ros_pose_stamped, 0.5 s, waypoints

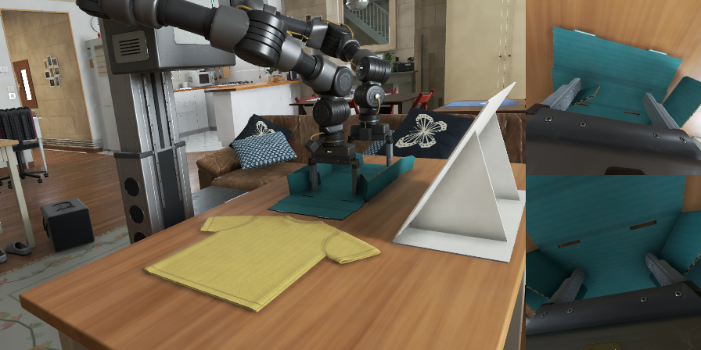R 486 53 15, 0 0 -100, -100 10 0, 110. L 513 315 29, 0 0 -100, 100 -10 0, 110. Base. Camera 862 -961 338, -49 84 -24, 87 49 -8
right_pose: {position: {x: 0.4859, y: 0.0530, z: 0.0149}, orientation: {x: 0.672, y: -0.741, z: 0.000, w: 0.000}}
right_gripper: {position: 0.1096}
left_pose: {position: {x: 0.5135, y: 0.3153, z: 0.0289}, orientation: {x: 0.740, y: 0.672, z: 0.000, w: 0.001}}
left_gripper: {position: 0.1100}
base: {forward: 0.0000, left: 0.0000, turn_left: 0.000}

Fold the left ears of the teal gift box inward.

right_pose: {position: {x: 0.4851, y: 0.0533, z: 0.0099}, orientation: {x: 0.671, y: -0.741, z: 0.000, w: 0.000}}
right_gripper: {position: 0.1100}
left_pose: {position: {x: 0.5260, y: 0.2478, z: 0.0293}, orientation: {x: 0.740, y: 0.673, z: 0.001, w: 0.001}}
